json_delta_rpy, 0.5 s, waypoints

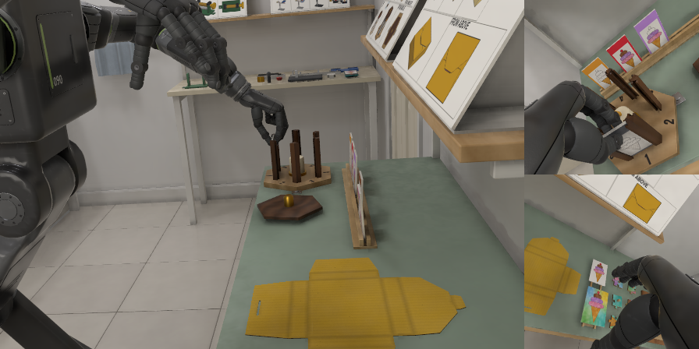R 359 -330 1163, 0 0 -100, 97 -26 0, 96, tips 15 -12 123, 21 106 124, 4 106 125, -13 107 122, -28 104 102. L 414 377 890, 10 -1 -100, -99 2 -10, 0, tips 15 -39 124, 24 -53 125, 6 -53 125, -10 -43 56, -22 -42 51. Camera 522 -1020 1259, -10 95 -31, 99 7 -9

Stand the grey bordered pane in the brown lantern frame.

{"right": {"position": {"x": 0.6, "y": 0.1, "z": -0.2}, "rotation": {"roll": -0.1, "pitch": -0.1, "yaw": 0.0}}, "left": {"position": {"x": -0.3, "y": 0.3, "z": -4.0}, "rotation": {"roll": 0.1, "pitch": 0.0, "yaw": -0.5}, "thumb": {"thumb_x": -0.1, "thumb_y": 1.3, "thumb_z": 0.1}, "index": {"index_x": 0.0, "index_y": -0.9, "index_z": 0.1}, "middle": {"middle_x": 0.0, "middle_y": -1.0, "middle_z": 0.1}, "ring": {"ring_x": -0.1, "ring_y": -0.3, "ring_z": -0.2}, "little": {"little_x": 0.4, "little_y": 0.0, "little_z": 0.0}}}
